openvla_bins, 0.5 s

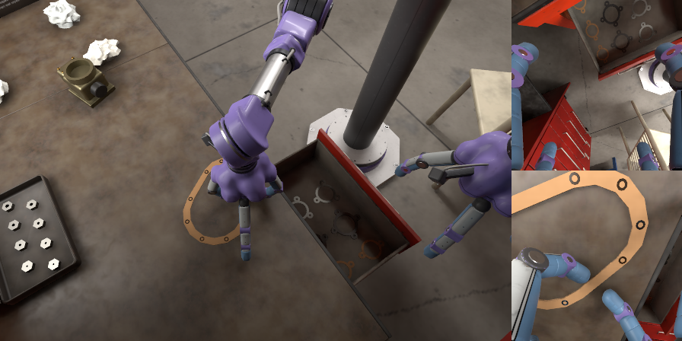R -23 62 805, 2 45 89, 100 -2 -1, 31, tips 0 -26 163, 146 0 157, 0 25 162, -146 0 157. L 370 59 607, 2 45 89, -79 -54 29, 195, tips 0 110 179, 110 0 179, 0 -110 179, -110 0 179. Camera 1635, -2 -45 -89

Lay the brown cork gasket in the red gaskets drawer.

129 130 133 128 128 128 29 128 133 128 128 128 128 128 125 128 128 128 128 128 128 128 128 128 128 255 128 128 128 128 128 128 128 128 128 128 128 128
